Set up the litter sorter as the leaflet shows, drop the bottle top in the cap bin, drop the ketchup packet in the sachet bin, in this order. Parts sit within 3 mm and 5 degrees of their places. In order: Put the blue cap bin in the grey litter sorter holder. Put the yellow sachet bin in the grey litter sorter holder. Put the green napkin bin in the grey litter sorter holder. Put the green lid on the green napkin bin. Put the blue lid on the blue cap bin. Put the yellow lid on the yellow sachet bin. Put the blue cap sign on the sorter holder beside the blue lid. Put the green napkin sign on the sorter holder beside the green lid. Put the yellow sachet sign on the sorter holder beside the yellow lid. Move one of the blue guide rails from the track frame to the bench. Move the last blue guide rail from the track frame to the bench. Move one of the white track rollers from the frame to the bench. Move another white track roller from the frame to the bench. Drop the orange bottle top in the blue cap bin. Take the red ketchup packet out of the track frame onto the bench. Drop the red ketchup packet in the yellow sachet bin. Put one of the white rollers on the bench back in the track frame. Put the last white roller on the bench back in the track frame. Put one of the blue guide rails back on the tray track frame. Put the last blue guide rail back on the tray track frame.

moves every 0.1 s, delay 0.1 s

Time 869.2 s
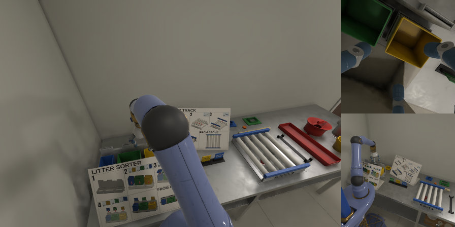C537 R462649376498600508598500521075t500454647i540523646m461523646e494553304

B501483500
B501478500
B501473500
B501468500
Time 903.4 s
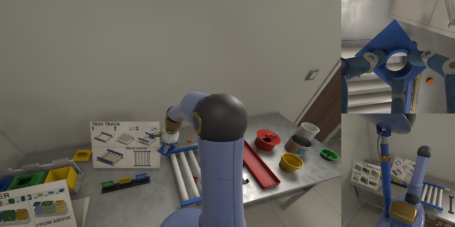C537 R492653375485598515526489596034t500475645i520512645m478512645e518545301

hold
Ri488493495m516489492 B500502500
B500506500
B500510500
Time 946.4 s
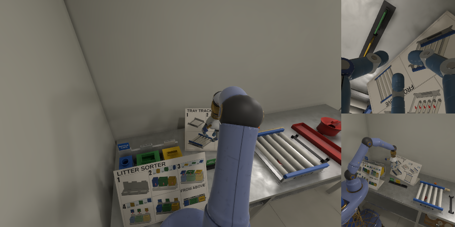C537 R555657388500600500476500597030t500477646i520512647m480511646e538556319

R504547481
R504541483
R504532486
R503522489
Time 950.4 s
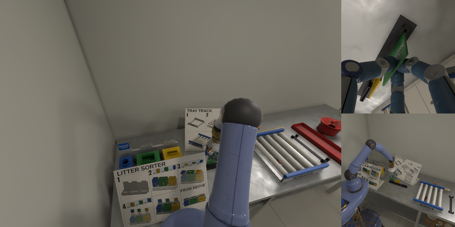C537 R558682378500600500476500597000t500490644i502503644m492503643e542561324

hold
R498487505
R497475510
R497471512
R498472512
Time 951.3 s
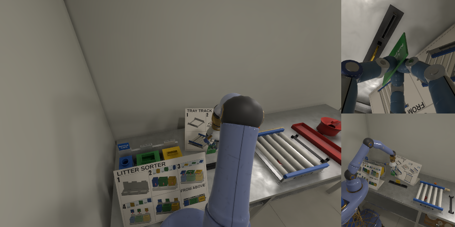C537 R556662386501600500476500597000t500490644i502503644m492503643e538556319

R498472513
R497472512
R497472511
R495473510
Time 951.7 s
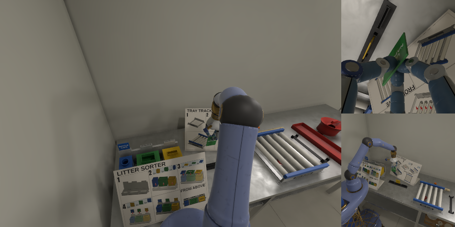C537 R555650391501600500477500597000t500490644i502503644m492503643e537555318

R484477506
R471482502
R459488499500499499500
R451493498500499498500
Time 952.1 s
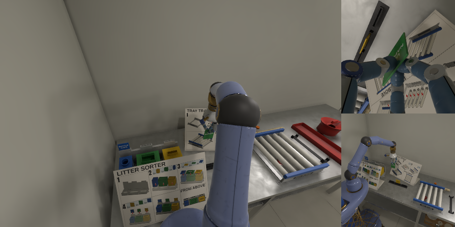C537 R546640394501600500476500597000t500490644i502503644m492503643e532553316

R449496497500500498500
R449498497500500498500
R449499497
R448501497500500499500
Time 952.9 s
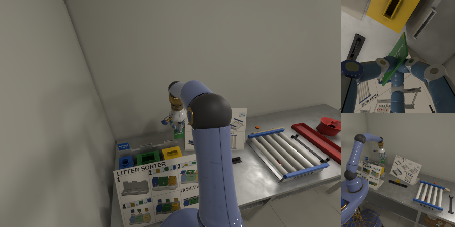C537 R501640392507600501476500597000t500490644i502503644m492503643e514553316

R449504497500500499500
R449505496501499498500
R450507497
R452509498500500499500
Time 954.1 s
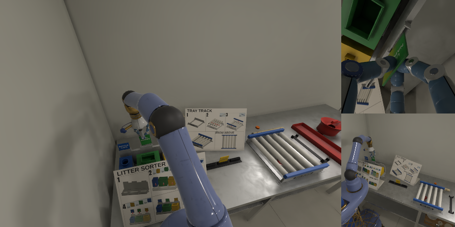C537 R458649389512599502475501597000t500490644i502503644m492503643e494566322

hold
R500501500
R500503499501499500500
R499505499
R500505500
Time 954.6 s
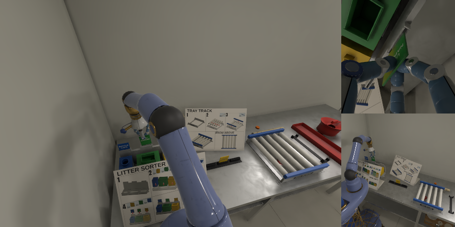C537 R458650389511599503475500597000t500490644i502503644m492503643e494566322

R500504500
R500503500
R499502499
R497501499
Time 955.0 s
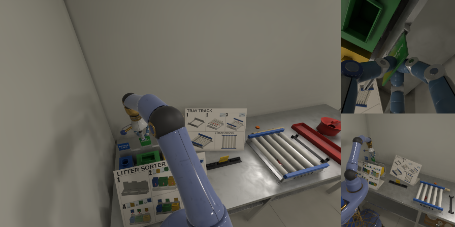C537 R458652389511599503475500597000t500490644i502503644m492503643e493566322

R498500500500500501500
R501501501499500504500
R504501501498500506500
R505501501498500507500
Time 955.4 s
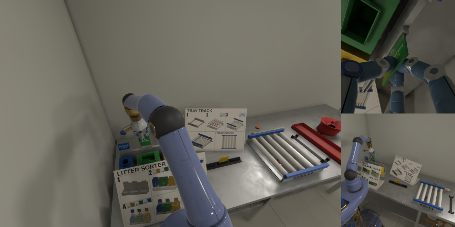C537 R458653389508600502475500597000t500490644i502503644m492503643e495566323

R504503501499500506500
R503504500
R501505500
R500506500
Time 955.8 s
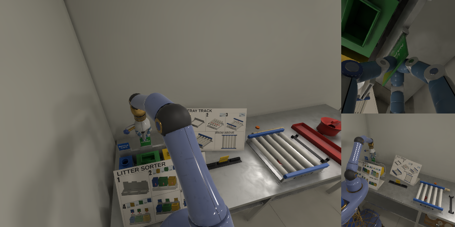C537 R459654390501600501475499597000t500490644i502503644m492503643e498565323

R501506500
R501505500
R500505500
R500505499
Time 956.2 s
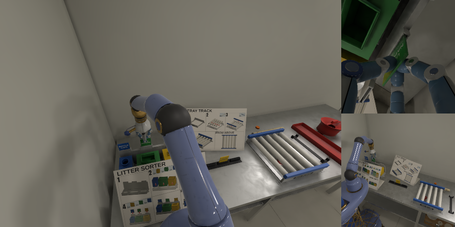C537 R459657390501600501475499597000t500490644i502503644m492503643e498566324

R500504499
R500500500
hold
R500500500
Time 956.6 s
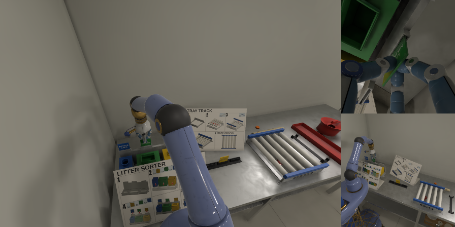C537 R459657390501600501475499597000t500490644i502503644m492503643e498566324

hold
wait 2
Rt500512493i484489487m515492490
Rt500503499i496497498m504498498
Rt500499500i501500500m499500500
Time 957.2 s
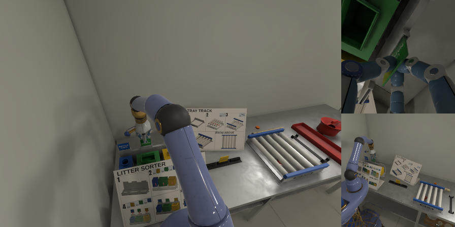C537 R459657390501600501475499597000t500489644i502503644m492503643e497566324

Rt500499500i501501500m499501500
Rt500499499i502501499m499501499
Rt500498499i502501499m499501499
Rt500492501i510505501m494504501
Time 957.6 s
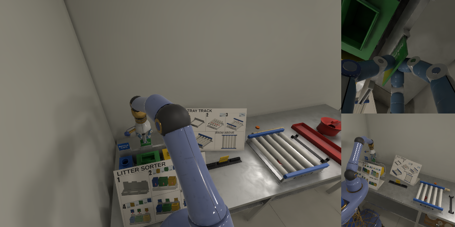C537 R459657390501600501475499597005t500487644i504505644m489505643e498566324

Rt500483501i520510501m489507502
Rt500487502i518509502m489507503
Rt500494501i512505501
Rt500500501
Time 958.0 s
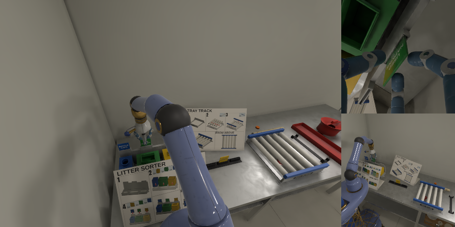C537 R459657390501600501475499597035t500472646i522513646m479512646e498566324

Ri501500501m498502501
R500499500
R500497500
R500492499
R501484499
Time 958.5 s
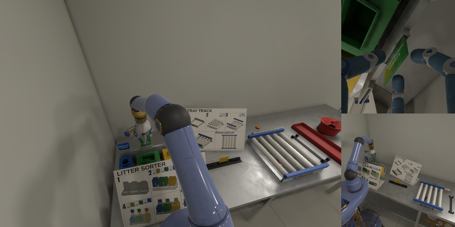C537 R459656390502600501475499597037t500473646i523513647m477513647e498565324

R506479500
R518479500
R530484498t500503500i497498500m503498500
R541490497t500503499i494497498m505497498
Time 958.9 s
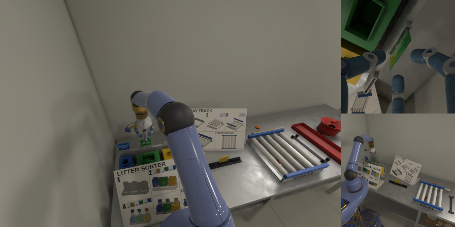C537 R464648389501600501475499597037t500474646i523513647m477513647e503560320

R548495497499500500500t500500501i499500500m501499500
R552499497t500502500i497498499m503498499
R552502498t500510497i488493495m512493495
R551503498t500501500i500500501m500500501
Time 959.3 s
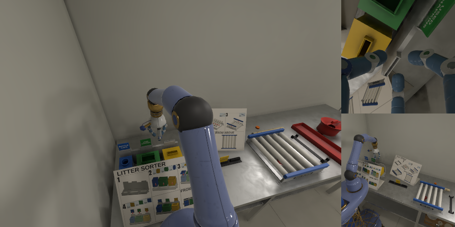C537 R485647388501600501475499597030t500476646i519511646m481511646e512554316

R550504499t500499500
R551506500t500496502i506504503
R552508500500501500500m497502501
R551509498
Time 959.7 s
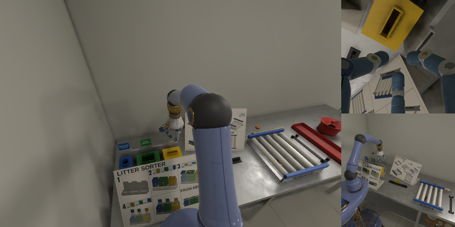C537 R508649387501600501475500597028t500477646i519511647m481511647e521552315

R550510496
R550511496
R550511496
R550512496
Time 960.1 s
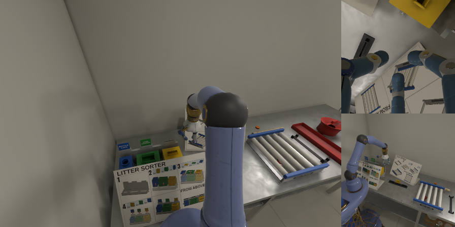C537 R530654386500600501475500597029t500477647i519512647m480512647e529552315

R550513497499501500500
R551514499
R551516500
R549518499
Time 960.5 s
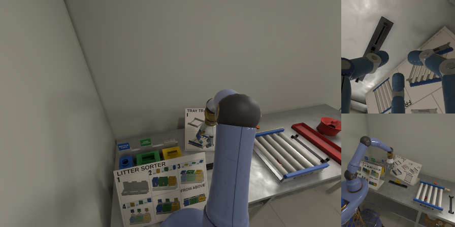C537 R552660385500600499476501597029t500477647i519512647m480512647e538555318

R547520498
R543524497
R538527497
R528529497
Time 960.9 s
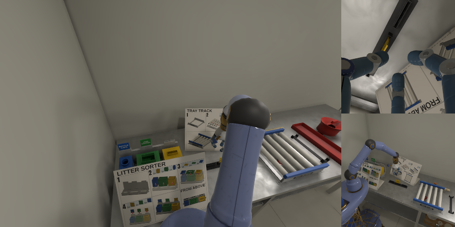C537 R572670384500600499476501597029t500477647i519512647m480512647e548562323

R519528499
R510522499
R504515499
R501508499
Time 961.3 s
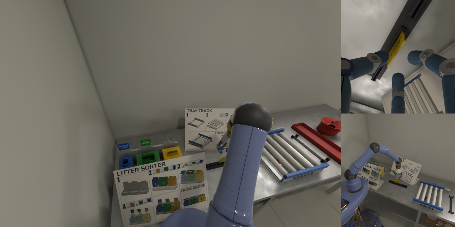C537 R579681383500600499476501597029t500477647i519512647m480512647e552567326

R501504500
hold
hold
hold
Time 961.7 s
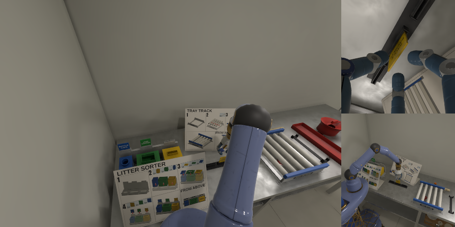C537 R579682383500600500476500597029t500477647i519512647m480512647e552568327

R500506501
R501512502501500500500
R501514502
R501513500
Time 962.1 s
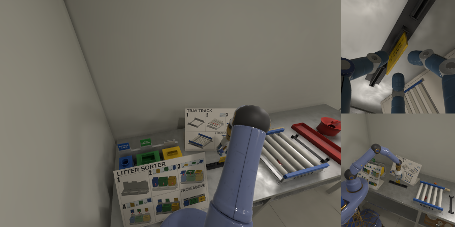C537 R580686384500600500476500597029t500477647i519512647m480512647e553570328

R500511500
R500508500t500503500i497498500m503498500
R500506500t500505500i495497500m505497500
R500504500t500505500
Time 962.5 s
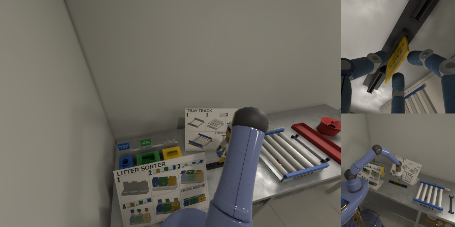C537 R580690384500600500476500597025t500480647i517510647m482510647e554572330

Rt500505500i495497500m505497500
Rt500503499i495497498m505497498
Rt500510495i488492493m512493493
Rt500504500i496497500m504498500
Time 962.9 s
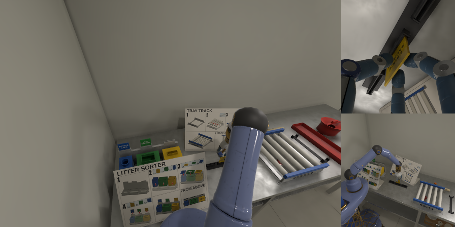C537 R580691384500600501476500597010t500486645i510506645m489506645e554573330

Rm501499502
Rt500495502i506503503m499500503
Rm502498501
Rm504497500
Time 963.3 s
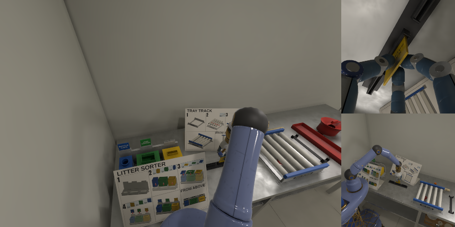C537 R580691384500600501476500597010t500485646i512507646m491505647e554573330

Rm504497500
Rt500502500i498499499m502499499
Rt500511495i486492492m512493491
R500496500t500519490i476486484m522487482
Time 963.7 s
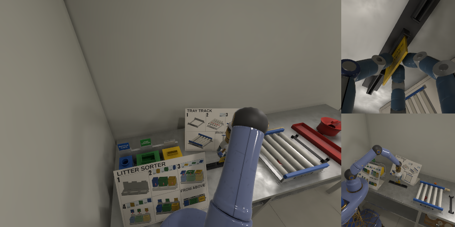C537 R580691384500600500476500597001t500488645i508504644m496503645e554573330

R500492500t500522486i473485479m526484476
R500487500t500519488i477487481m524485478
R500484499i477488482
R500483499
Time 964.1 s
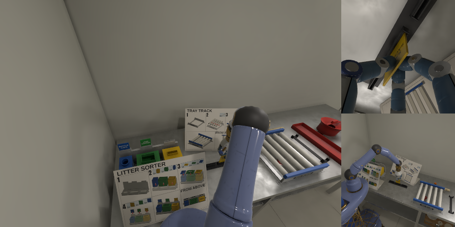C537 R580686384500600501476499597000t500489644i507503643m497502644e553570328

R500485500
R500491500
R500497500
hold
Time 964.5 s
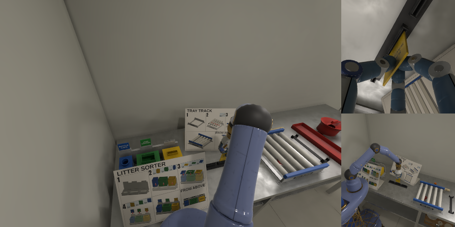C537 R580682384500600501476499597000t500489644i507503643m497502644e553568326

hold
R492490501
R484479502
R472474503500500499500
R462474506
